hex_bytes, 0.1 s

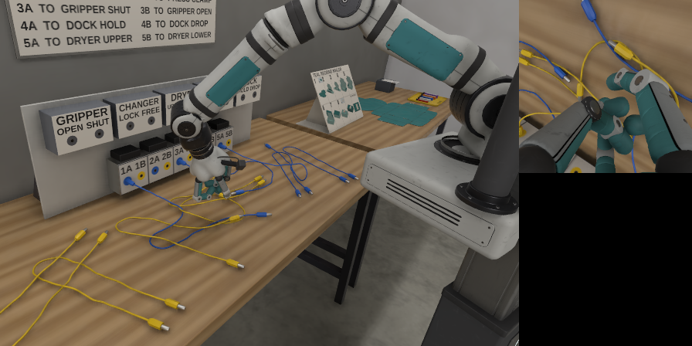R -57 498 871, 34 89 32, -92 39 -11, 32, tips 0 29 98, 15 -5 147, 16 22 108, -10 13 146, 14 5 119. Base. Camera 593, 4 45 89, 100 -9 0

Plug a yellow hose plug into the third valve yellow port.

86983D86283080A866CCA800800800800800800800800800800800800800800800800800800
